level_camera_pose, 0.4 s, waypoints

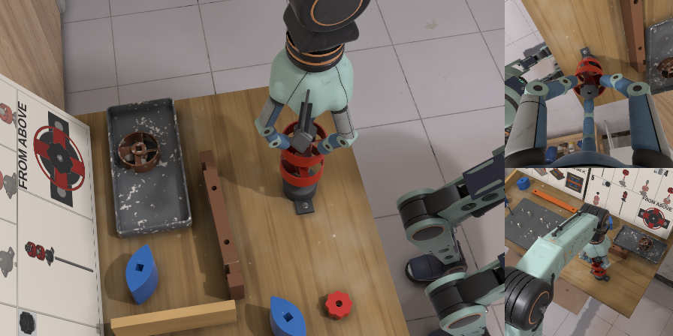R 58 682 456, 0 100 0, -77 0 64, 40, tips 0 -28 147, 25 14 147, -24 14 146. Base. Camera 1684, -1 86 51, 100 1 0
R515671364500600500423500564040t500500500i500500500m500500500 B500500500

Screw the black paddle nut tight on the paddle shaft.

R515671364500600500402500480040t500499500
